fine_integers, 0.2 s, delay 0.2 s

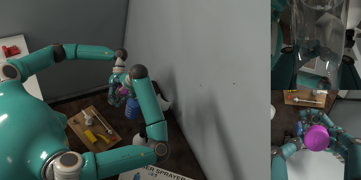R 472 -14 1036, 4 35 -94, -21 92 33, 40, tips 0 -29 145, 12 29 147, -12 28 146. L 447 -19 937, -51 -66 -55, 84 -53 -14, 0, tips 0 4 141, 12 0 143, -12 1 143. Base. Camera -138 -643 2300, 42 39 -82, 78 -62 11
47184,-1398,103636,-3022,30027,5341,4039,0,-2887,14489,1152,2890,14666,-1152,2833,14629,44696,-1883,93693,21394,12783,-12548,0,0,363,14125,1151,11,14279,-1151,76,14265,0,0,0

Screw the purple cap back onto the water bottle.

47151,-1499,103598,10824,29860,5579,2587,0,248,13170,1151,294,13862,-1151,364,13801,44666,-1912,93621,21387,12825,-12553,0,0,-1627,12830,1152,1405,13531,-1151,1493,13476,-5,-17,-1
